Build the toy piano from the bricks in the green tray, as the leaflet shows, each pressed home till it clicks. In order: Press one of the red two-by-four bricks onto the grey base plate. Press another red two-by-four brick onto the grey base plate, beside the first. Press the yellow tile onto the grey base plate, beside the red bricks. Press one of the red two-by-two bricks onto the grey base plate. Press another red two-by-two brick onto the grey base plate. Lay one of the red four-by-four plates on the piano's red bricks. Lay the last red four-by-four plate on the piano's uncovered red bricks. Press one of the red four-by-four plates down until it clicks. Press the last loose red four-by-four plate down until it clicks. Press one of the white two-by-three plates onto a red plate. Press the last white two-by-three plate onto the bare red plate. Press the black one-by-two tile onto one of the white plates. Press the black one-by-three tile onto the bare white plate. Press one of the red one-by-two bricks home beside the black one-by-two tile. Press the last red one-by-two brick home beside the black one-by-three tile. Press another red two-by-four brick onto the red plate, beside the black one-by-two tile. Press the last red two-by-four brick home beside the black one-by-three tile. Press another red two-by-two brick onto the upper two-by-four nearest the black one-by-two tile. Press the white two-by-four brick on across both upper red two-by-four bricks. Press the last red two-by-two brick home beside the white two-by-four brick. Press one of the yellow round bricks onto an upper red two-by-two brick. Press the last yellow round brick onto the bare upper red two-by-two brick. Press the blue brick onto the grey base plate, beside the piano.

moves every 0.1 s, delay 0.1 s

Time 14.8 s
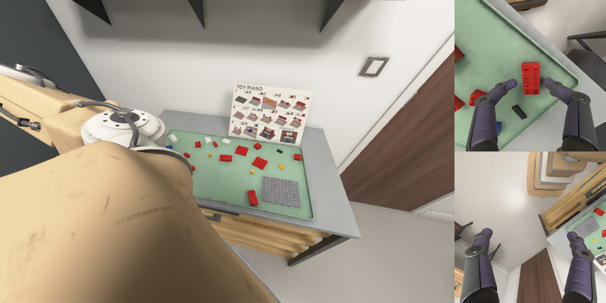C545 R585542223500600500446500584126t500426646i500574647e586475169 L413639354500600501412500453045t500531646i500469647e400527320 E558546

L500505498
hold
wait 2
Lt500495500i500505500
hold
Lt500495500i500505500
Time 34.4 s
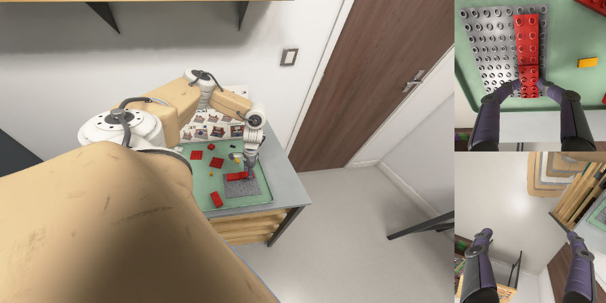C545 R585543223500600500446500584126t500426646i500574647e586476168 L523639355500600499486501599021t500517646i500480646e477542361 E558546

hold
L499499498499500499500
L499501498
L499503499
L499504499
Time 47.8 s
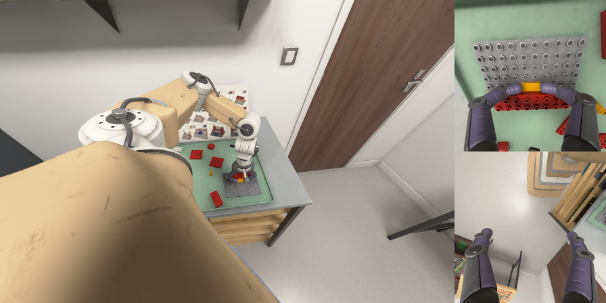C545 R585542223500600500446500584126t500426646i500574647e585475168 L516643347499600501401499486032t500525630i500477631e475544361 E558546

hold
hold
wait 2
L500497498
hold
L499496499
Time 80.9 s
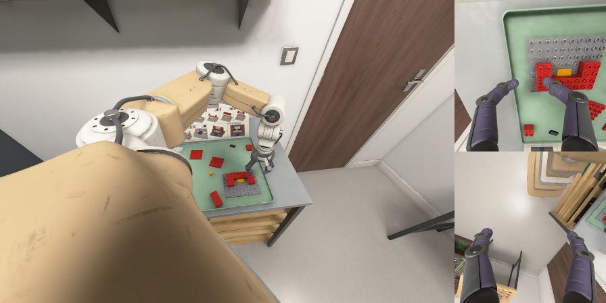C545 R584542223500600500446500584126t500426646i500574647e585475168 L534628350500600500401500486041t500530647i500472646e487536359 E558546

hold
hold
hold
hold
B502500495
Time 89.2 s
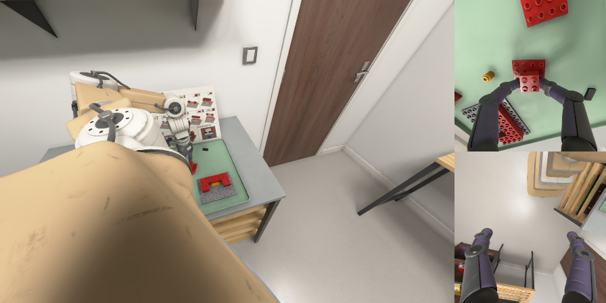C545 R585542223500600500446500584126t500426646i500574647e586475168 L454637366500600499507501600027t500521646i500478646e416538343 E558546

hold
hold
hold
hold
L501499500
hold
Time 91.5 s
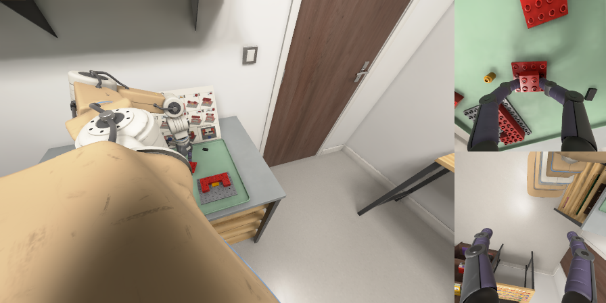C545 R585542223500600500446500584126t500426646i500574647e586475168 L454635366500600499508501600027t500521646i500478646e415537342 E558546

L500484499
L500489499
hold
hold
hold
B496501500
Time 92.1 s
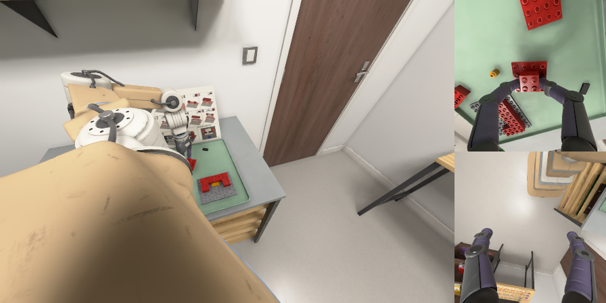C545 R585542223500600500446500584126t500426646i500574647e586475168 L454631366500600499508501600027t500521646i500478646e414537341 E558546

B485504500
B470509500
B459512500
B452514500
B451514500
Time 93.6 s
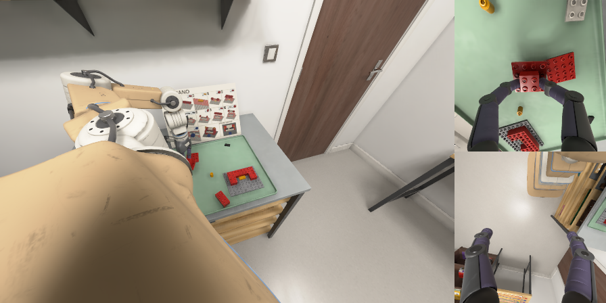C545 R585542223500600500446500584126t500426646i500574647e586475168 L454631366500600499508501600027t500521646i500478646e414537341 E558546

L513498495500498500500
L526497491500495500500
L538496488500493500500
L546495486500492500500
L549494485500492500500
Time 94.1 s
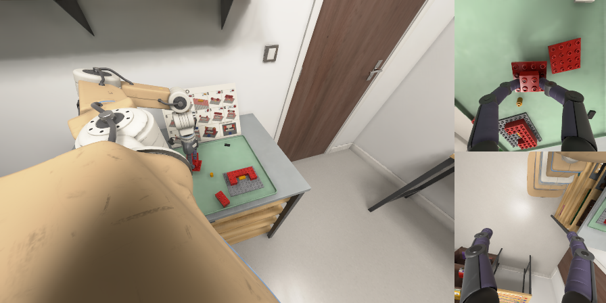C545 R585542223500600500446500584126t500426646i500574647e586475168 L469630362500600499498501600027t500521646i500478646e424536349 E558546

L549494484500491499500
L549494484500491499500
L549495484500491499500
R499499498 L548496485500491500500
L548497486500491500500e553495512
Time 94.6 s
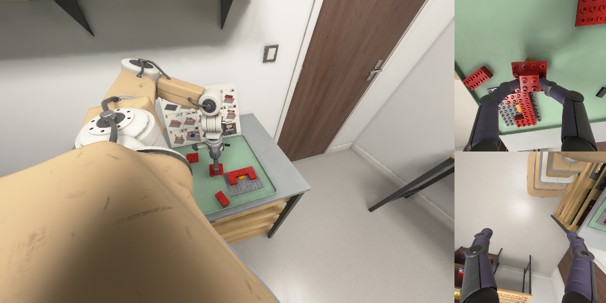C545 R585542223500600500446500584126t500426646i500574647e585475168 L493628356500600500484500599027t500521646i500478646e449535360 E558546

L540499487500491499500
L527501491500492499500
L515503494500494499500
L508504496500496499500
hold
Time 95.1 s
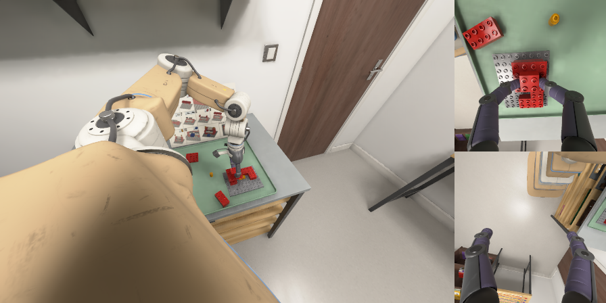C545 R584541223500600500446500584126t500426646i500574647e585475168 L509629351501600500470501595027t500521646i500478646e463534362 E558546

L501499499
hold
hold
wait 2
L499498499
L498498499
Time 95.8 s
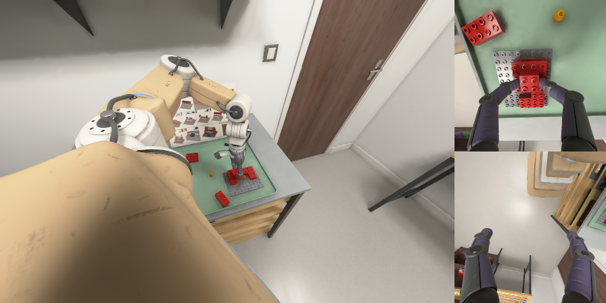C545 R585541223500600500446500584126t500426646i500574647e585475168 L510630351501600500469501595027t500521646i500478646e464534362 E558546

hold
hold
hold
L500499499500500501500
L500500499
L500501499500500501500
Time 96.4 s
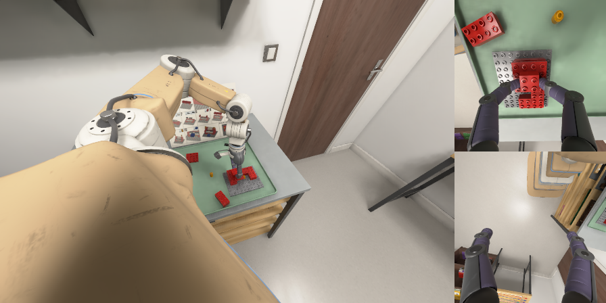C545 R585541223500600500446500584126t500426646i500574647e585475168 L510630351500600499469501595027t500521646i500478646e464534362 E558546

L500501499
L499501498
L499501498
L499501499
hold
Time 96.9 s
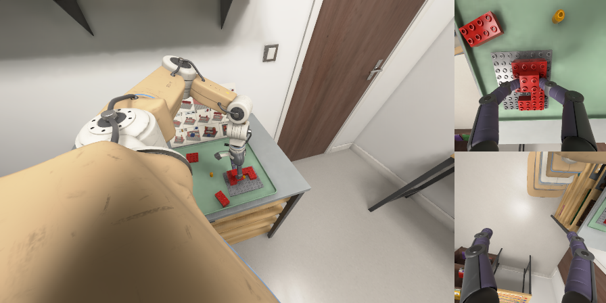C545 R585541223500600500446500584126t500426646i500574647e585475168 L510631351500600499469501595027t500521646i500478646e465535362 E558546

L499500499
hold
hold
L500499498504500501500
L500498497507500502500
L500497496507500502500
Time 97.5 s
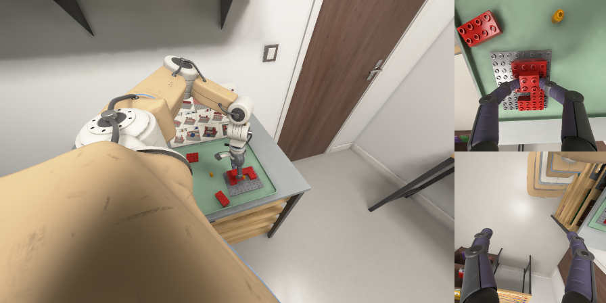C545 R585541223500600500446500584126t500426646i500574647e585475168 L510631351499600504469495595027t500521646i500478646e467535362 E558546

L500496497506500502500
L500495498t500492498i500514495
L499493499500500500500
L499491500496500499500
L499489501493500498500
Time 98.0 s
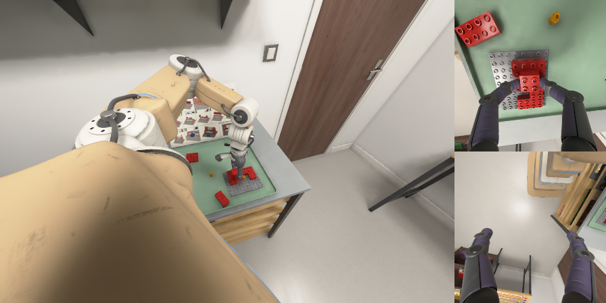C545 R584541223500600500446500584126t500426646i500574647e585475168 L509629351497600507469492595027t500522646i500478646e468534362 E558546

L499487500493500498500
L499488500495500498500
hold
L500497499
hold
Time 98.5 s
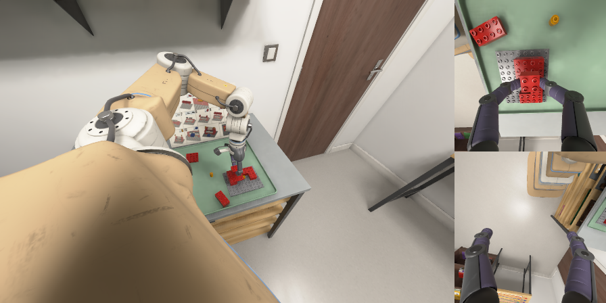C545 R585541223500600500446500584126t500426646i500574647e585475168 L509625351500600499469501595027t500522646i500478646e463533362 E558546

hold
L487499506
L473501514500501500500
L461502521501502500500
L453504526501503501500
L451505528501503501500
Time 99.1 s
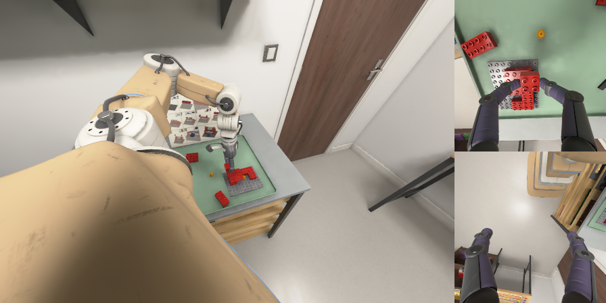C545 R584541223500600500446500584126t500426646i500574647e585475168 L497626358500600500471500596027t500522646i500478646e447534360 E558546

L450505528501503500500
L451505527501503500500t500490497i500512496
L451507527501503501500
L451509527502503501500
L453510526502503500500
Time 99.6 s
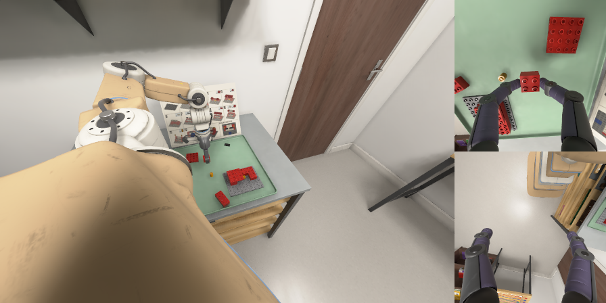C545 R585541223500600500446500584126t500426646i500574647e585475168 L470630374500600500477500597027t500521646i500478646e427536351 E558546

L462509520502503500500
L473508515502503501500
L484507508501502501500
L492506503
L497503500501501500500
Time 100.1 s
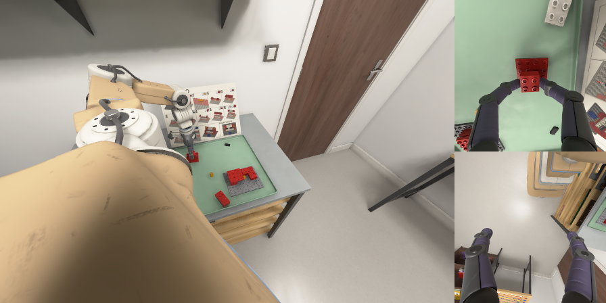C545 R585541223500600500446500584126t500426646i500574647e585475168 L454636383499600502481498598027t500521646i500478646e424536349 E558546

hold
hold
L500498499
hold
L501499500
L501500500
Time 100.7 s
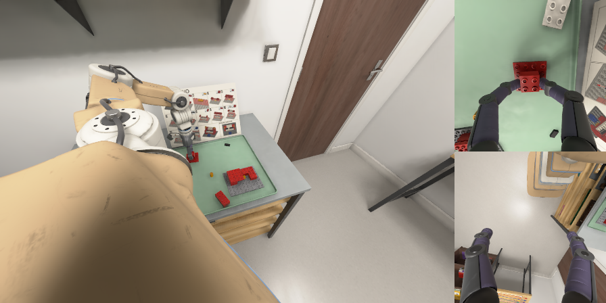C545 R585541223500600500446500584126t500426646i500574647e585475168 L454637383499600502482498598027t500521646i500478646e424536349 E558546

L500501500500500499500
L499501499
L499501499
L500500499
L500500499
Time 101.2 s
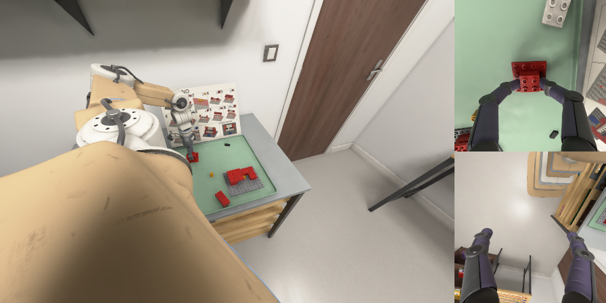C545 R585541223500600500446500584126t500426646i500574647e585475168 L454638384500600502482498598027t500521646i500478646e425536350 E558546

L500500498
hold
hold
L500497498
L500493498
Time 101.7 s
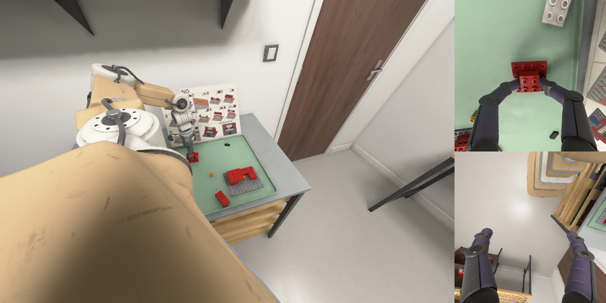C545 R585541223500600500446500584126t500426646i500574647e585475168 L454638384500600502482498598027t500521646i500478646e425536349 E558546

L500488499
L499485499
L499483499
L500484499
L500489499
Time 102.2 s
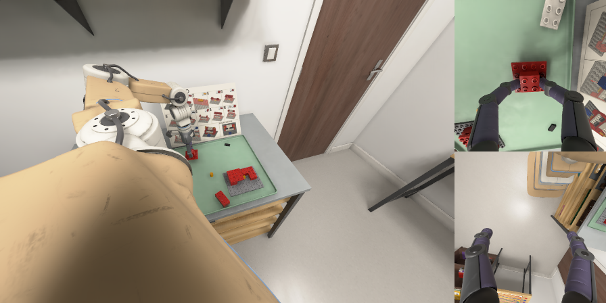C545 R585541223500600500446500584126t500426646i500574647e585475168 L454631384500600502482498598027t500521646i500478646e422535348 E558546

hold
hold
hold
hold
L513497493500499500500
L529496487
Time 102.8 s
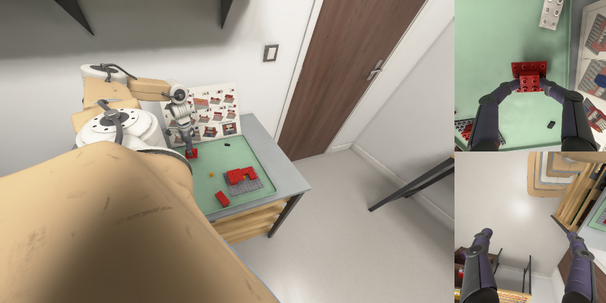C545 R585541223500600500446500584126t500426646i500574647e585475168 L456630383500600502481498598027t500521646i500478646e423535348 E558546

L542495482501498500500
L550494479500497500500
L552493478500497500500
L553492478500498500500
L552491478500498500500
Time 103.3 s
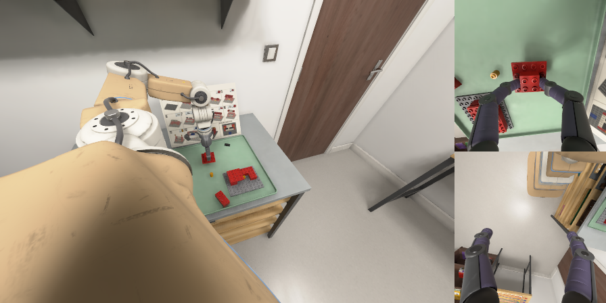C545 R585541223500600500446500584126t500426646i500574647e585475168 L482628373500600503477497597027t500521646i500478646e437536356 E558546

L554492477499497500500
L552493477499497499500e548497512
L553494477500498499500
L553496478500498500500
L552499478500497500500e556497500
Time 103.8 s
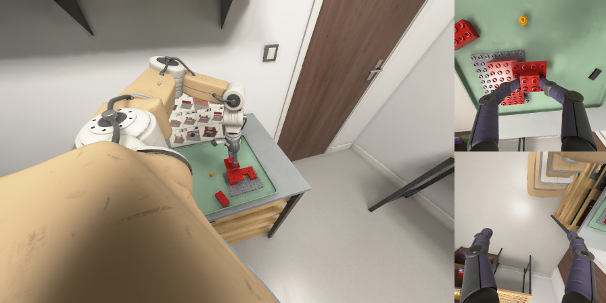C545 R585541223500600500446500584126t500426646i500574647e585475168 L512625362499600503473497596027t500521646i500478646e464535362 E558546

L540504482500497499500e544496497
L528507487500498499500e533501496
L515508492e520507497
L505507496500499499500e510506499
L501503499e504503499
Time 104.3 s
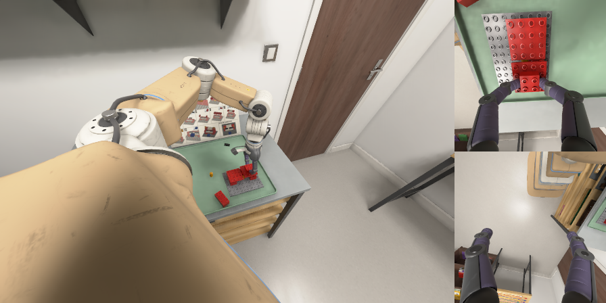C545 R584541223500600500446500584126t500426646i500574647e584474168 L525629356499600503469497595027t500521646i500478646e479535361 E558546

hold
L500499499
hold
Li500512497
hold
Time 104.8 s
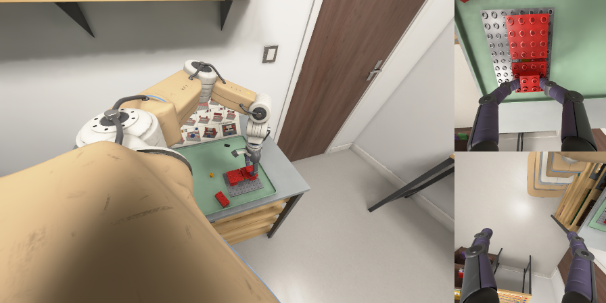C545 R585543223500600500446500584126t500426646i500574647e585475168 L526631356500600503469498595027t500521646i500478646e479537361 E558546

L498498499
L497499498
L496500498500500501500
hold
L499500498
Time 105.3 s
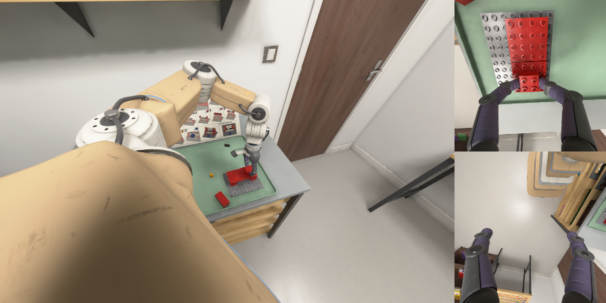C545 R585543223500600500446500584126t500426646i500574647e585475168 L525632356499600502469497595027t500521646i500477646e479537361 E558546

hold
L499500499
L499501499
hold
L500500499
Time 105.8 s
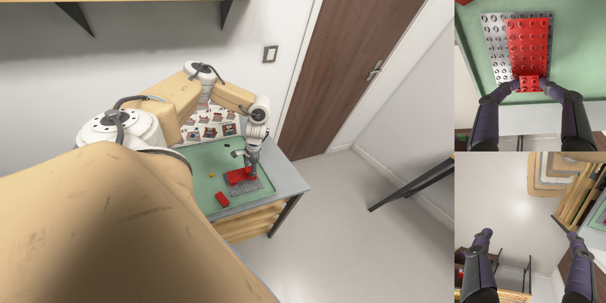C545 R585543223500600500446500584126t500426646i500574647e585475168 L525632356499600502469497595027t500521646i500477646e479538361 E558546

hold
hold
L500499498503500501500
L500498497507500502500
L500497497508500502500
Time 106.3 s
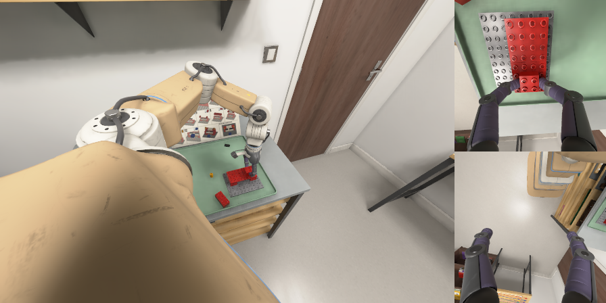C545 R585543223500600500446500584126t500426646i500574647e585475168 L525632356497600509469491595027t500521646i500477646e481538360 E558546

L500496497506500501500e513495497
L500494498e509493498
L499492499500500500500e502492500
L498491500496500499500
L499489501493500498500
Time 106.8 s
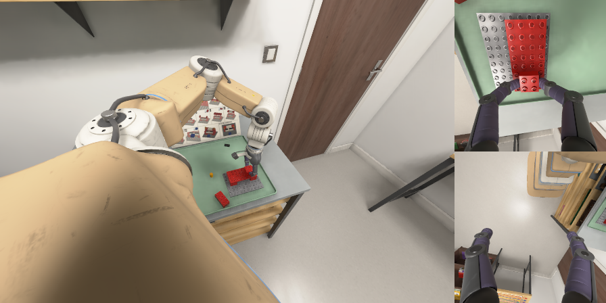C545 R584542223500600500446500584126t500426646i500574647e585475168 L524629356497599510469490594027t500521646i500477646e482534360 E558546

L500487500493500498500
L499488500495500499500
L499492499
hold
hold
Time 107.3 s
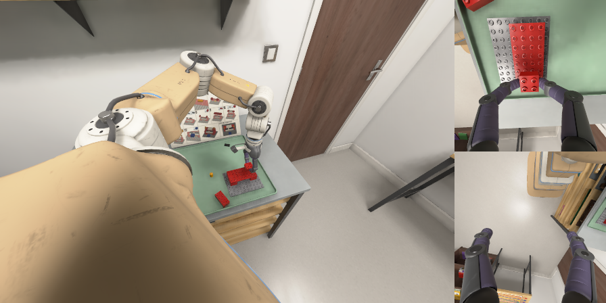C545 R584542223500600500446500584126t500426646i500574647e585475168 L524625356499600503469497595027t500521646i500477646e478532361 E558546

hold
L496501511
L493505523499500499500
L490510533
L487514539499500499500
L487517539
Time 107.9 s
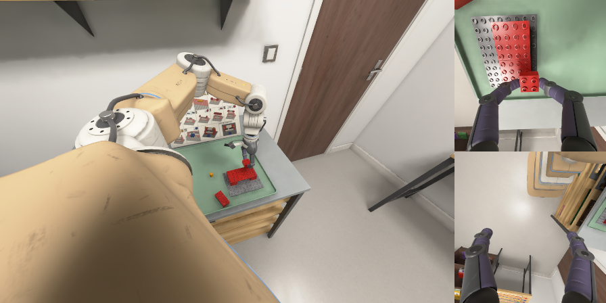C545 R584542223500600500446500584126t500426646i500574647e585475168 L521630369500600500469500595027t500521646i500477646e474534361 E558546

L488520538500500500500
L492519527500500499500
L495517516
L497512506
L499507500501500500500
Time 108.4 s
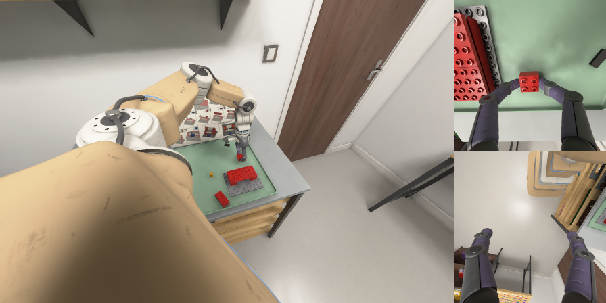C545 R585542223500600500446500584126t500426646i500574647e585475168 L517639382501600499469501595027t500521646i500477646e476540361 E558546

L500503498
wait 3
Lt500496499i500507499
Lt500501500i500501500
Lt500502500i500498500
Lt500504500i500496500
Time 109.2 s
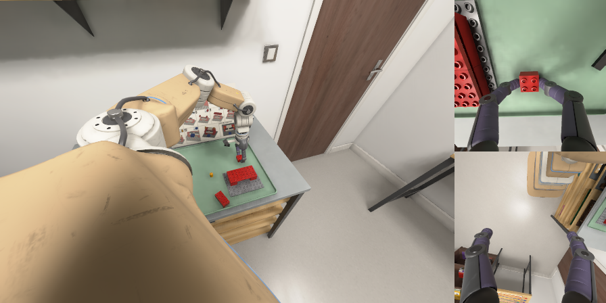C545 R585542223500600500446500584126t500426646i500574647e585475168 L517641382501600500469500595030t500522646i500476647e476541361 E558546

Lt500508500i500493500
hold
Li500498500
Lt500501500
Li500501500
L499497499e505498500
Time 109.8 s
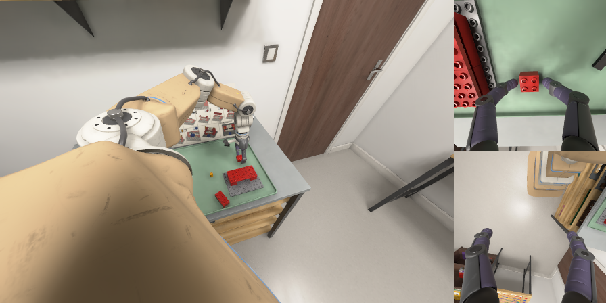C545 R585542223500600500446500584126t500426646i500574647e585475168 L517641382501600500469500595042t500530646i500471647e476541361 E558546

L499493499e503495500
L500487498
L500484498
L499482499
L499485499
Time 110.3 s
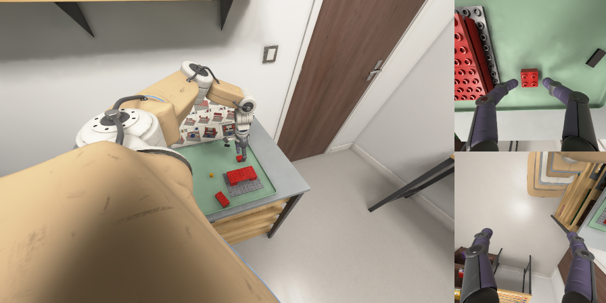C545 R585543223500600500446500584126t500426646i500574647e585475168 L517635383501600500469500595042t500530646i500471647e475537361 E558546

hold
hold
hold
L501495495t500495500i500505500
L503492491
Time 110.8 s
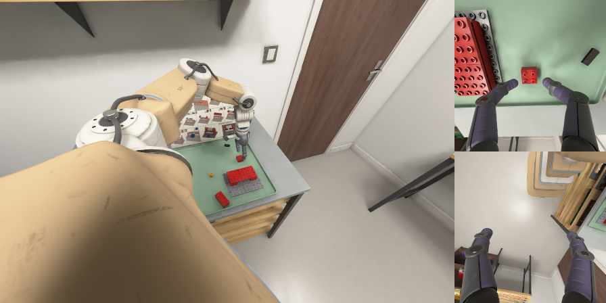C545 R585543223500600500446500584126t500426646i500574647e585475168 L517634381501600500469500595038t500527646i500473647e474536361 E558546

L505491485t500494500i500505500
L506493481t500494500i500505500
L507495480t500495500i500505500
L507496480t500494500i500505500
L507497479t500495500i500505500
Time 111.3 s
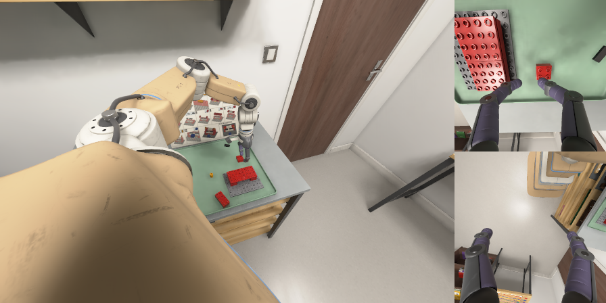C545 R585543223500600500446500584126t500426646i500574647e585475168 L520632373501600500469500595024t500520646i500479647e474535361 E558546

L506497479t500495500i500505500
L507497479500501501500t500495500i500505500
L507498480t500495500i500505500
L507499479t500495500i500505500
L506499480i500505500
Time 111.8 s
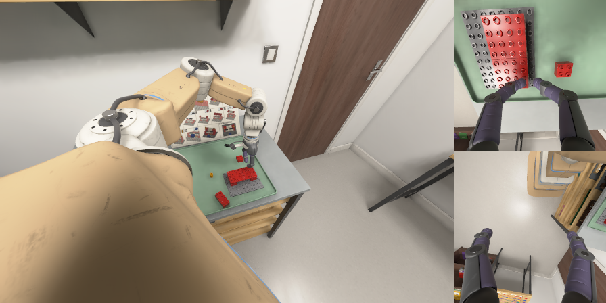C545 R585543223500600500446500584126t500426646i500574647e585475168 L524631363500600500469500595009t500512646i500486647e478536361 E558546

L505500483t500497499i500504499e508499498
L504501488t500493497i500510496e507499498
L502503493t500500499i500502500e507502499
L500505497t500502501i500500501
L499507499
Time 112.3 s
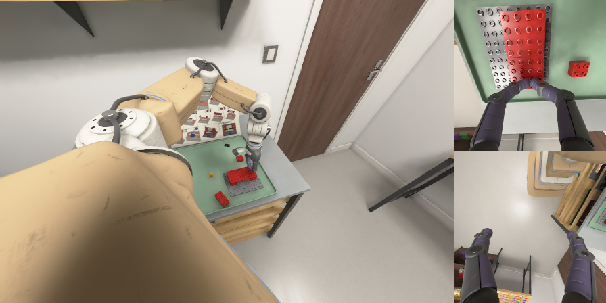C545 R584542223500600500446500584126t500426646i500574647e585475168 L526632358500600500469500595000t500510645i500492646e480536360 E558546

L499508499t500501501
L499510499i500497502
L498511499i500495503
L498511499t500502501i500494503
Lt500502502i500493504
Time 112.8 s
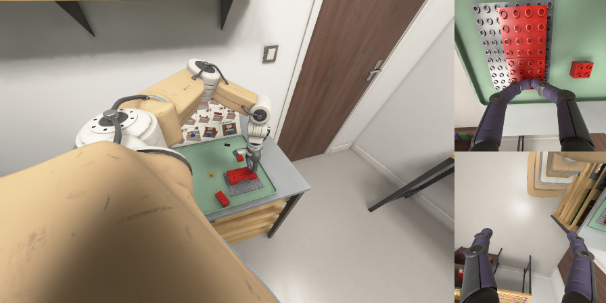C545 R585542224500600500446500584126t500426646i500574647e585475169 L527634359500600501469499595000t500509645i500495644e481537361 E558546

Li500492504
Lt500503502i500491504
L498510499t500503502i500490504
L498512499i500489505
L498514499t500504503i500488505
Li500488506
Lt500505503i500487506
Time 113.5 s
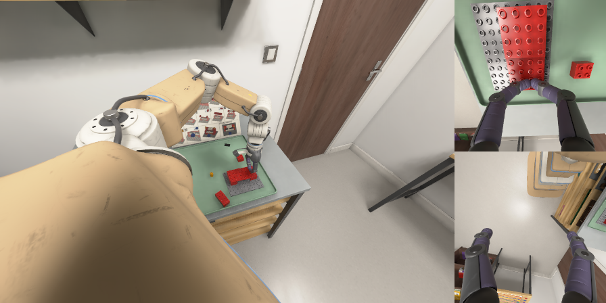C545 R585542224500600500446500584126t500426646i500574647e586475170 L527634359500600501469499595000t500508645i500494644e482537361 E558546

L498513498i500486506
Lt500506504i500485507
L498511498t500509504i500482507
L498501499t500510504i500480507
L498490499t500511503i500479506
L498484498t500511503i500479506
L498484497t500505501i500487502
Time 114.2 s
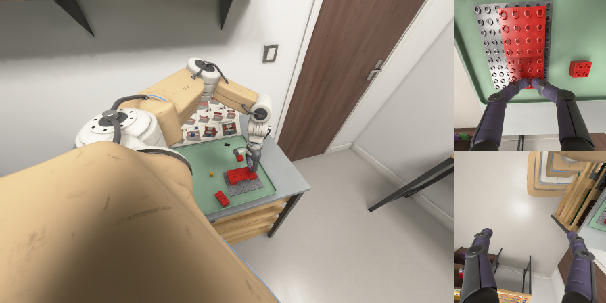C545 R585542223500600500446500584126t500426646i500574647e585475168 L526631358500600500469500595018t500516648i500481650e480535360 E558546

L499488498t500496498i500507497
Lt500494498i500513496
hold
Li500507498
L497499498t500498499
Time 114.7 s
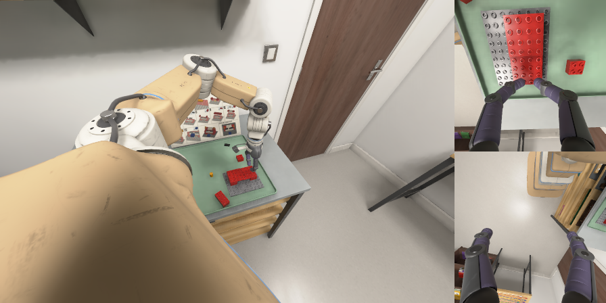C545 R585542223500600500446500584126t500426646i500574647e585475168 L526628358500600500469500595011t500513647i500486648e479534361 E558546

L488499495t500495498i500507497
L478500492t500499499i500502499
L467502489t500496499i500507498
L461503488t500493497i500510496e470499503
L467504489499500500500t500489495i500515493e476499501
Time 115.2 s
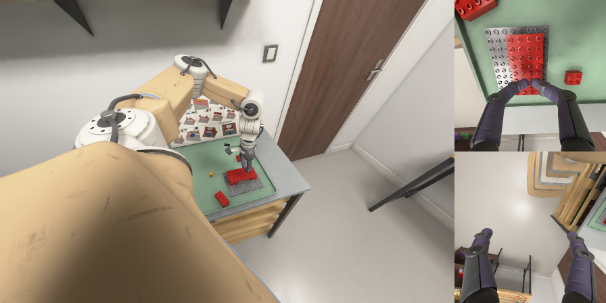C545 R584542223500600500446500584126t500426646i500574647e585475168 L515629354500600500469500595001t500509645i500492645e467534362 E558546

L477505492t500502501i500497501e483502500
L488506495t500503502i500496502e491504500
L495507497
L499508499
L500510499
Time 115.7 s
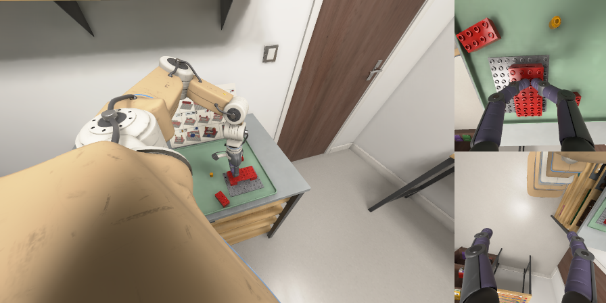C545 R585542223500600500446500584126t500426646i500574647e585475168 L507633352500600500470500595000t500509645i500493645e463536362 E558546

L500513499i500497502
L500515499t500503502i500495503
Lt500500501i500498502
L499512500t500497500i500503500
Lt500494498i500508497
